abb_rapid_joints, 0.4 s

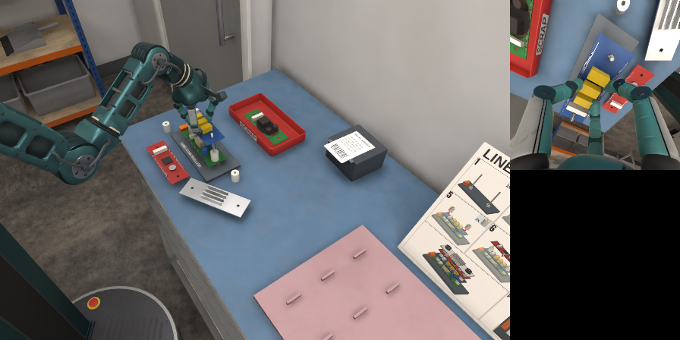R joints -53 21 98 -13 -77 -161, 390 375 125, 4 7 -100, -84 -53 -8, 34, tips 0 -29 154, 20 12 152, -21 12 152. Torso joints 782. Base. Camera 544 -406 790, 0 67 -74, 100 -1 -1
MoveAbsJ [-53.2,21.3,98.4,-13.1,-77.1,-160.6], vmax, fine, tool0;
g_MoveTo 34.2;
Set_thumb [0.0,-29.1,154.3];
Set_index [20.2,11.6,152.1];
Set_middle [-20.6,11.9,151.9];
Set_torso [781.6];
Set_base [0.0,0.0,0.0];

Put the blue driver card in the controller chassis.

MoveAbsJ [-53.2,20.0,95.5,-13.4,-73.1,-159.5], vmax, fine, tool0;
g_MoveTo 19.0;
Set_thumb [0.0,-9.2,146.4];
Set_index [13.0,4.5,149.0];
Set_middle [-9.7,3.0,146.8];
